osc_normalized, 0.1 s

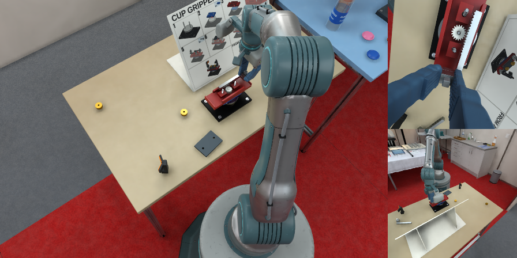R 519 -184 116, 1 0 -100, 97 25 1, 19. Base. Camera -38 217 991, 42 -16 -89, -36 -93 0

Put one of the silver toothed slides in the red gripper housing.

[-0.002, -0.007, -0.007, 0.000, 0.000, 0.000, 1.00, 0.000, 0.000, 0.000]
